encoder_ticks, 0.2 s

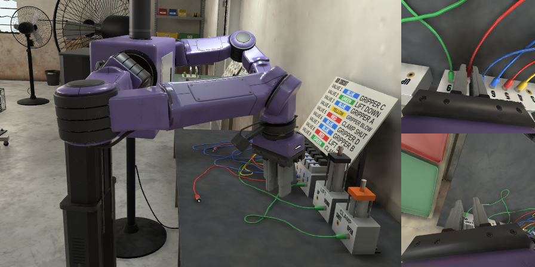R joints 143 91 41 122 -55 -100 18, 427 -360 213, 14 14 -98, -70 72 0, 23. L joints 105 17 47 94 -81 -57 103, 541 91 42, 28 4 -96, -15 99 0, 12. Torso joints 828. Base. Camera 305 -1079 541, -6 95 -30, 100 8 5
3680,3082,2515,3433,1424,911,2250,23,3238,2246,2579,3116,1127,1398,3225,12,828,0,0,2048

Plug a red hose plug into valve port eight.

3680,3082,2515,3433,1424,911,2249,23,3236,2242,2581,3102,1137,1396,3218,0,828,0,0,2048
